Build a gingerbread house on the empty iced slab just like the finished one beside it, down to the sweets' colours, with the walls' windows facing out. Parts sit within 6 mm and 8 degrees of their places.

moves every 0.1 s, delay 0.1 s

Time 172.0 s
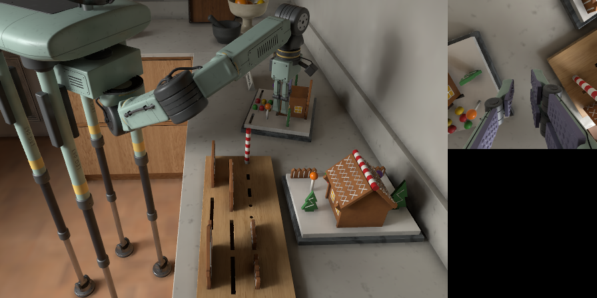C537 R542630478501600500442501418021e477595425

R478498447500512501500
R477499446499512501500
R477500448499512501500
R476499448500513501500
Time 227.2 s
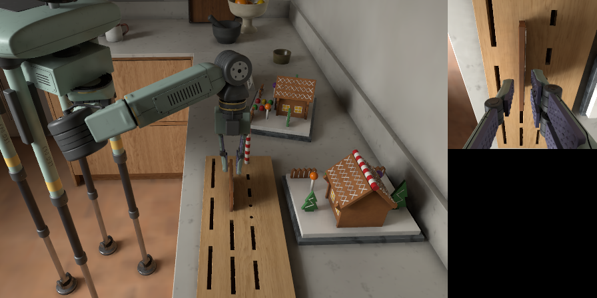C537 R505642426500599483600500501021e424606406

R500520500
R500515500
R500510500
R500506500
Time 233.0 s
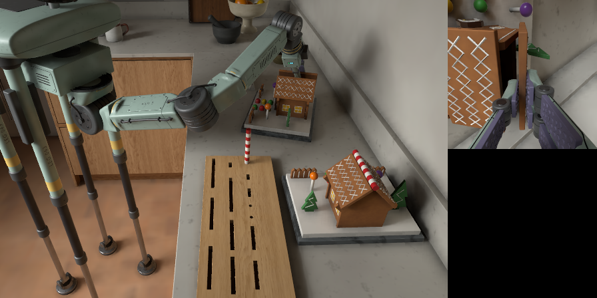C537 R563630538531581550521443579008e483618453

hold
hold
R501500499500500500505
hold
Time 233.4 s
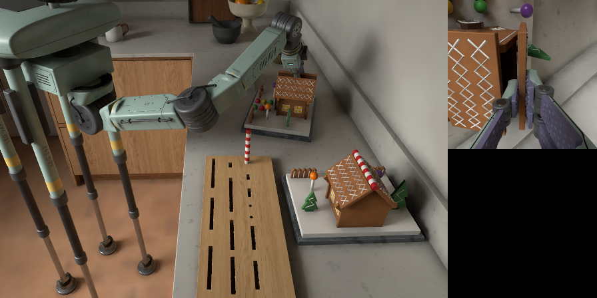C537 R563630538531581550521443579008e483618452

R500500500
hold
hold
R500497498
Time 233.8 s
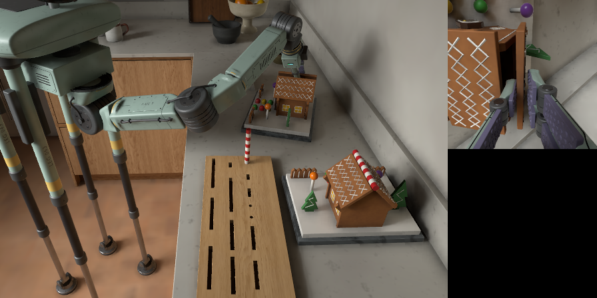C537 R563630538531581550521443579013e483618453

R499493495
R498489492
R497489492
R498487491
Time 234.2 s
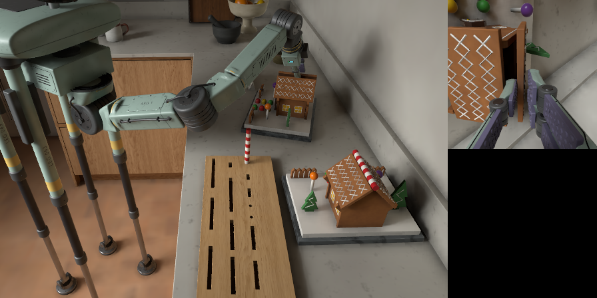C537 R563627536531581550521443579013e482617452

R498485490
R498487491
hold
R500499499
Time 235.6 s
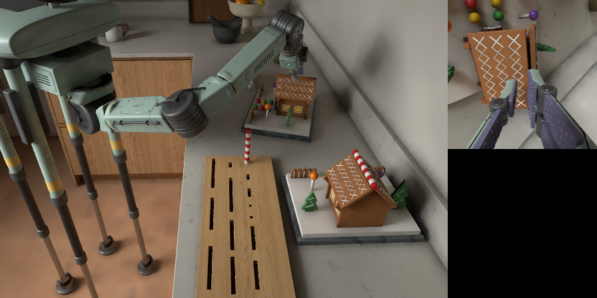C537 R558624522526579556531438572013e476615442

R480507463512508513500e473501465
R478506460514509515500e468501463
R474505458515511516500e463500463
R471504457517512517500e458501463
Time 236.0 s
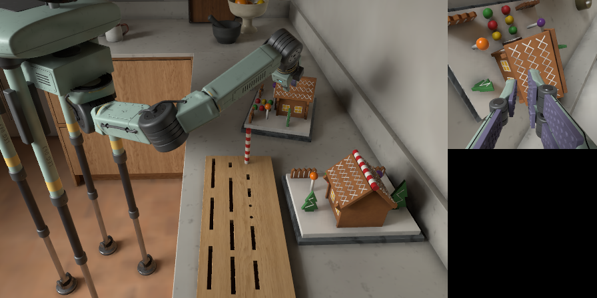C537 R549627506520572567551435555013e465615427

R470502457518513518500e455502465
R469500457520514518500e451502467
R468498458521515519500e449501471
R469496458521515519500e447502475
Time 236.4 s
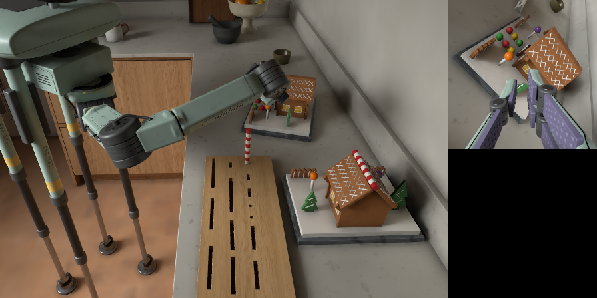C537 R537628488518557580576440525013e446616412

R471494459522516518500e446502479
R472493461522516517500e446502483
R473492462522515516500e447500488
R476491463522515515500e450501491
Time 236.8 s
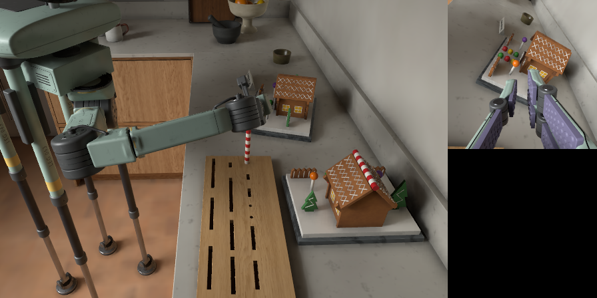C537 R525625471526536590591460489013e423616402

R479492466520514513500e455502495
R481493469519513512500e459502497
R483493472517511510500e465500500
R486494477514509508500e470501501
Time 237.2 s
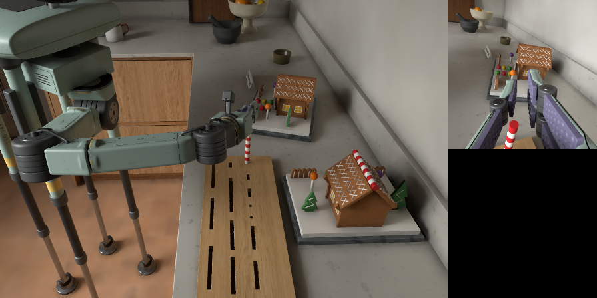C537 R516622458540516590591484462013e403616400

R489496480512508507500e475501501
R492497486509506505500e482501501
R495498490506504503500e489501501
hold
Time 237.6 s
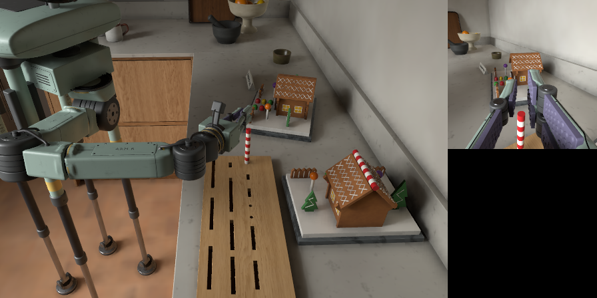C537 R512620450549506587587499451013e392617400

hold
R500500500
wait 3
R500499500
R500496500
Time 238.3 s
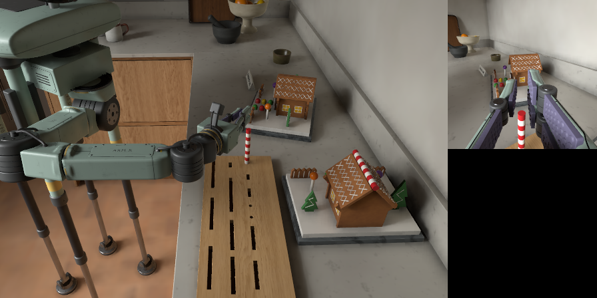C537 R512620449549505587587500451013e391617400

R500496500
hold
hold
R500500500500500500515
hold
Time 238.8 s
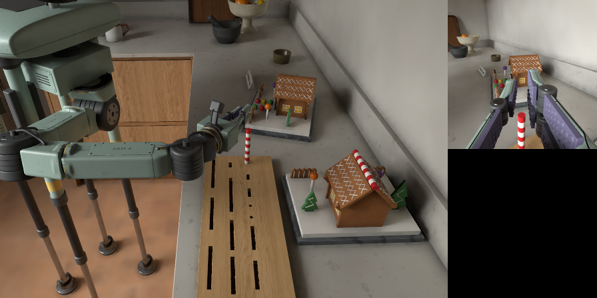C537 R512619449549505587587500451013e391616400

hold
hold
hold
hold
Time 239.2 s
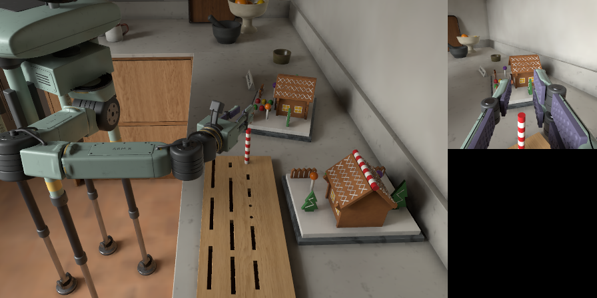C537 R512619449549505587587500451028e391616400

R500502501
R502514505
R505529508
R506537510e506517495
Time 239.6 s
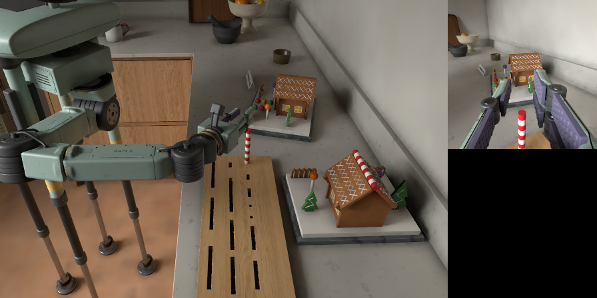C537 R512622451549505587587500451028e391618400

R506538510e506516496
R505539510e506519496
R505541510e507522495
R504533508e506517497
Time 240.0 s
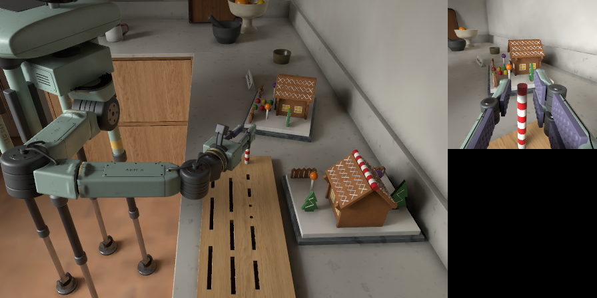C537 R514639455549505587587500451028e394626398

R503521506
R502510503
hold
hold
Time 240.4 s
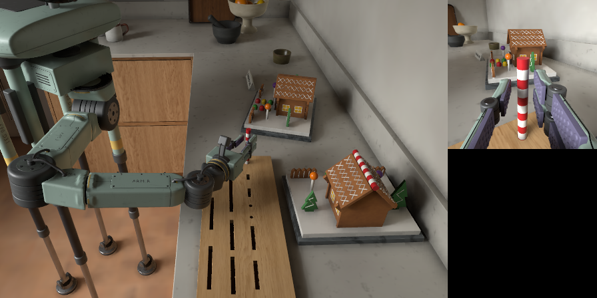C537 R516647457549505587587500451028e396632397

hold
hold
R500500500
R500502500
hold
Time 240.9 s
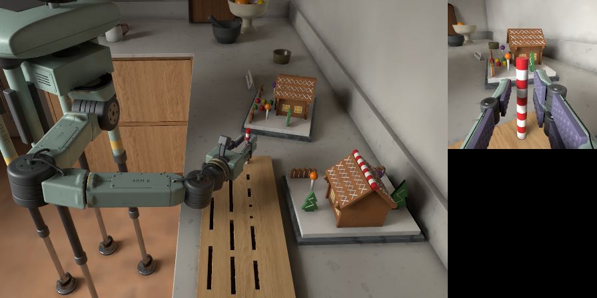C537 R516647457549505587587500451028e396631397

hold
hold
R500500500500500500483
hold
hold
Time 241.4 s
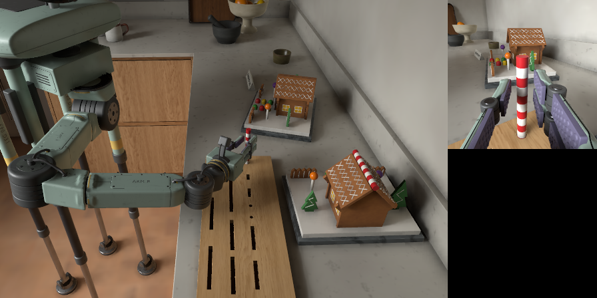C537 R516647457549505587587500451027e396632397

hold
hold
hold
R500495500500500500496
R500485501499499500500
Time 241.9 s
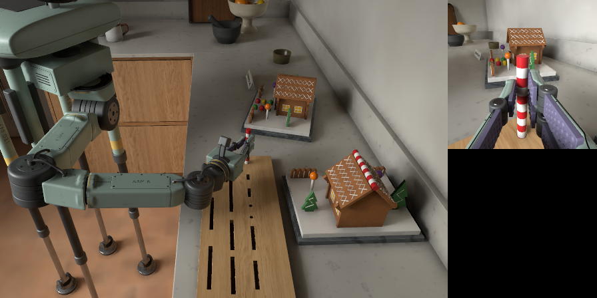C537 R516647457549505587587500451013e396632397

R503478507495496498500
R509479519489491496500e525473503
R514483528485486494500e538470505
R515487532483485493500e543469508
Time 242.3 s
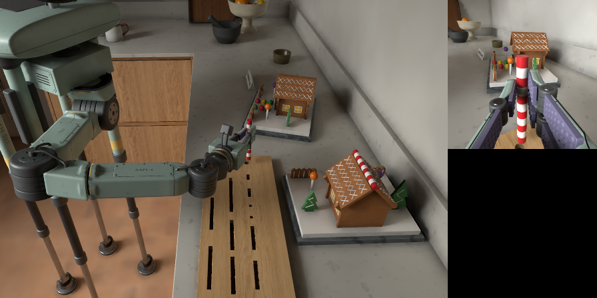C537 R517640460544511589590494456013e400625398

R515489532482485492500
R515490531482485492500
R515491531482485493500
R515491531482485493500e544485516
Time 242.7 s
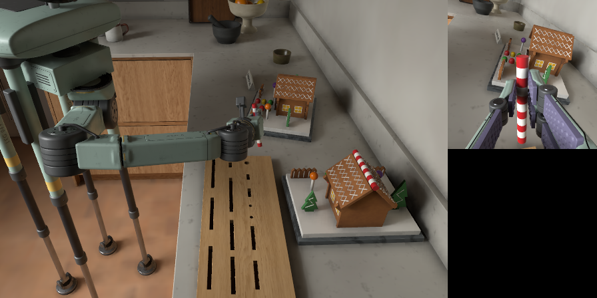C537 R523635473526530592595476481013e418613402

R515492531482485492500e544494516
R517491531482485492500e546498518
R517491531482485493500e547497523
R516492530482485493500e547497526
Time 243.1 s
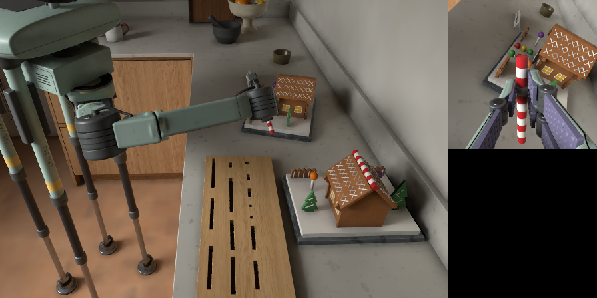C537 R530632486510551585593464511013e437609410

R515493530482485492500e545497529
R515492529482485492500e543496533
R515492529482485492500e542496537
R515492529482485492500e540494542
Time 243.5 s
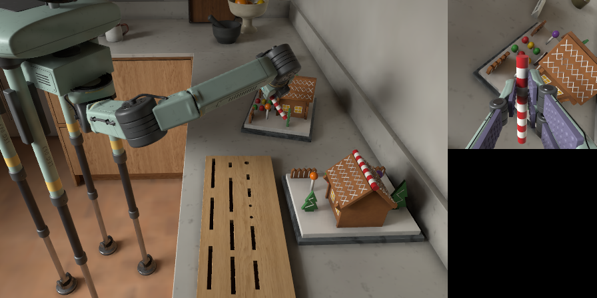C537 R536628499499572570582461541013e456608422

R515492529482485492500
R516491530482485493500
R516491531482485492500
R516493531481484492500
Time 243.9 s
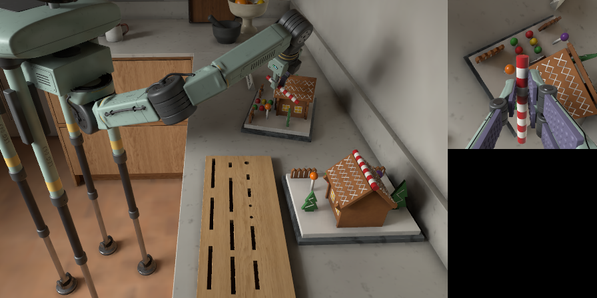C537 R543625511494587549566467567013e471603442

R517494529481485492500
R517493530482484492500
R517493530482485492500
R516494530482485491500
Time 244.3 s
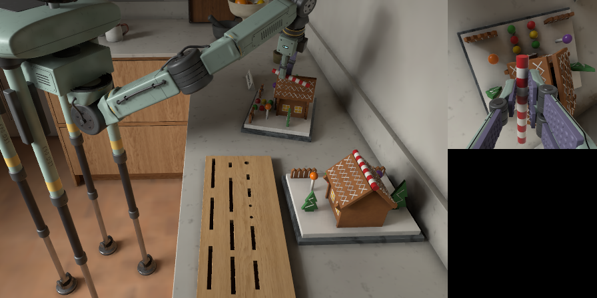C537 R549622524496597523546481587013e479596469

R513497528484486492500
R510503520488490494500
R507506511493494497500
R504505504
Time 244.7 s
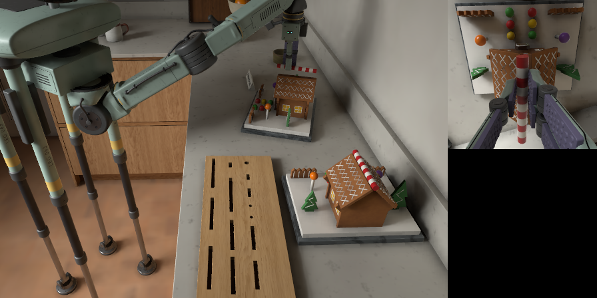C537 R555620535504600502527498596013e480596493

R501502501499500499500
hold
hold
hold
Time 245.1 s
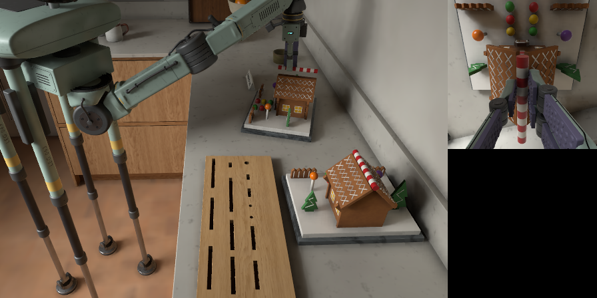C537 R555622536505600498526500597013e481596495

R500500500500499500500
hold
R500502500
R500504500
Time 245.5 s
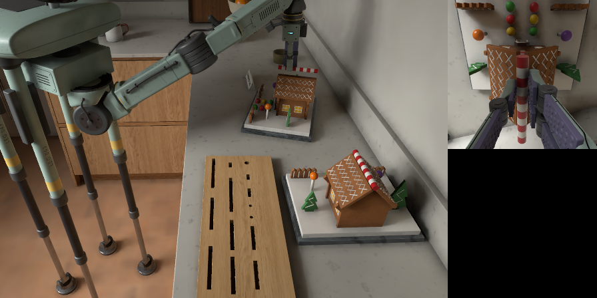C537 R555622536505600499525500597013e481596495

R500506500
R500506499
R500506499
R500505500
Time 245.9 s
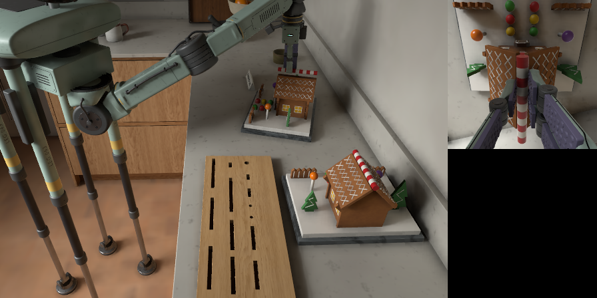C537 R555624536505600499525500597013e481596492

R501505501
R501504500
R500503500
R500502500
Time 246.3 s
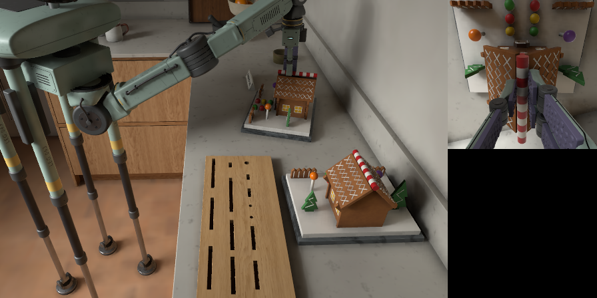C537 R556626536505600499525500597013e481597491

R500502500
hold
hold
hold
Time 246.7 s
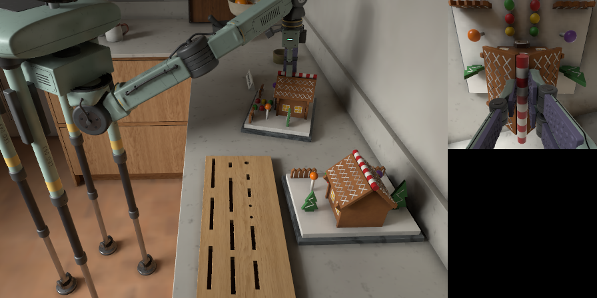C537 R556627536505600499525500597013e482597490

R500500500500500500514
R500500500500500500513
hold
hold
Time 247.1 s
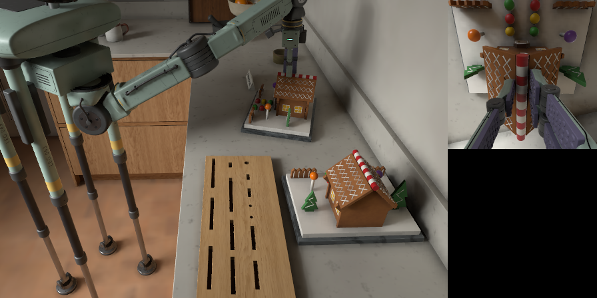C537 R556627536505600499525500597021e482597490

hold
hold
R496492500500500500514
R489485500
R474482498
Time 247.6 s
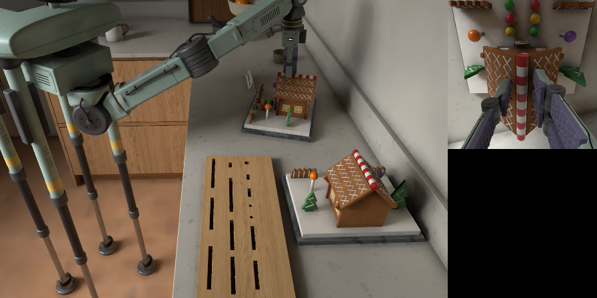C537 R555626536505600499525500597027e481597490

R459485496
R451488495
R449489496e487490460
R447490496e490497463
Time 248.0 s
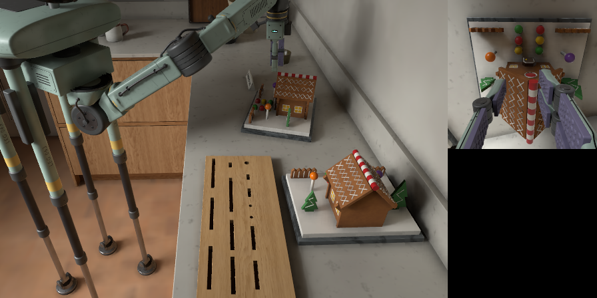C537 R541620535506600499525500597040e476589476

R447490495e490499467
R453491495e490498474
R460493497e492498481
R477497498
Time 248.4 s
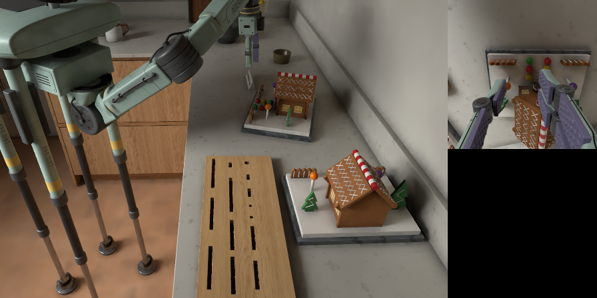C537 R519615533507600499525500597040e471588462

R491499499
hold
hold
hold
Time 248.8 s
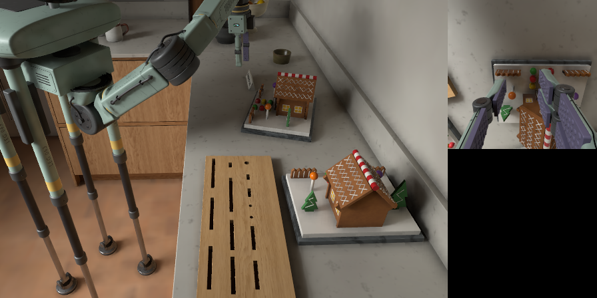C537 R513614532506600499525500597040e470587459

hold
hold
hold
hold
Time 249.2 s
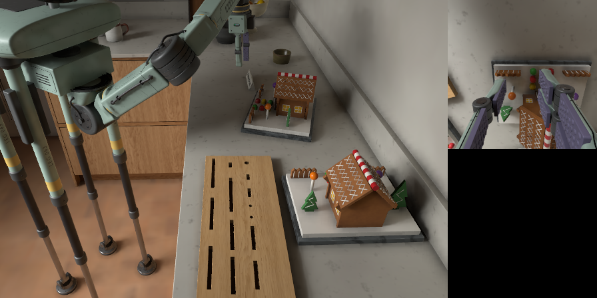C537 R513614532505600499525500597040e470588459

hold
hold
hold
hold
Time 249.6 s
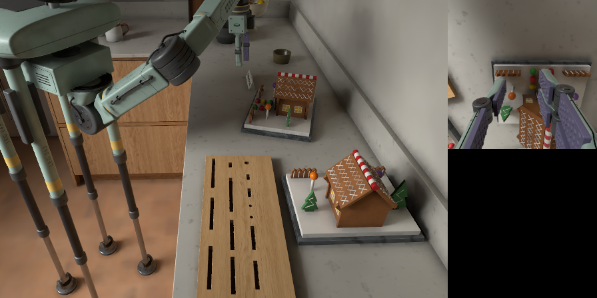C537 R513614532505600499525500597040e470588459

done
